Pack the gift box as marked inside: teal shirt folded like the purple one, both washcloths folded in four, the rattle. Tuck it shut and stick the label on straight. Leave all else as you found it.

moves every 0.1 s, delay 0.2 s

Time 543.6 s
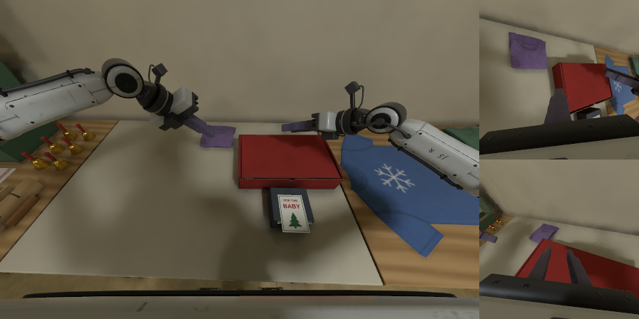C550 R543593366442558557582542539041e623562264 L478588353551580531585447498000e386539282 E500550

R500500500
hold
B497500500
B486500500
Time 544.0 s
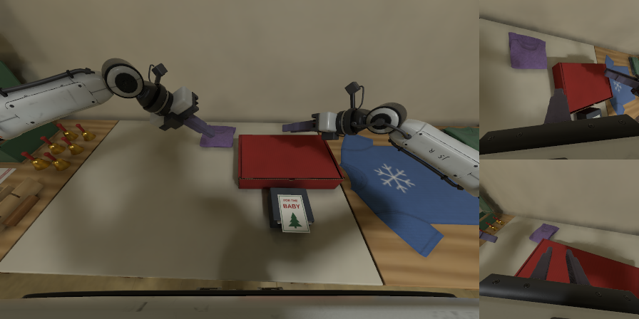C550 R543593366442558558582542539037e623562264 L478588353551580531585447498000e386539282 E500550

B472500500
L500498498501500500500 B458500500
B448500500
B442500500
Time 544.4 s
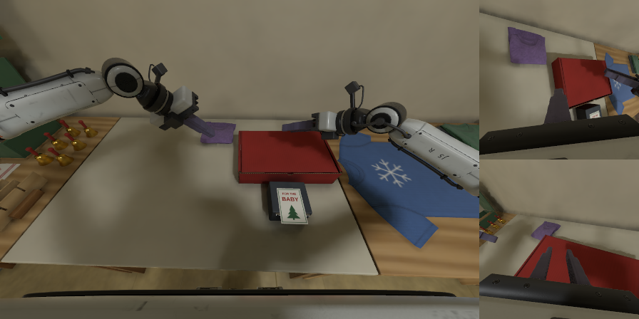C550 R543593366442558557582542539037e623562264 L478588353551580531585447498000e386539282 E500550

B441500500
B444500500
B450500500
B460500499
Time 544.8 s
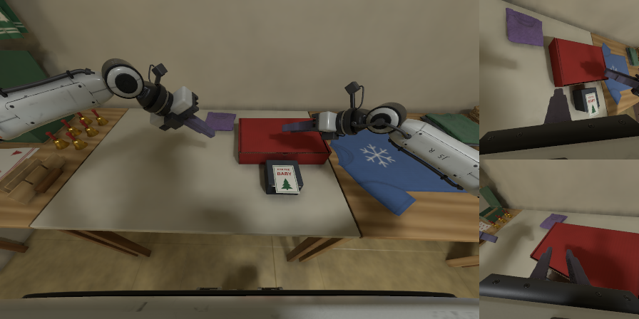C550 R543593366442558558582542539037e623562264 L478588353551580531585447497000e386539283 E500550

B472500499
B487500500
hold
hold
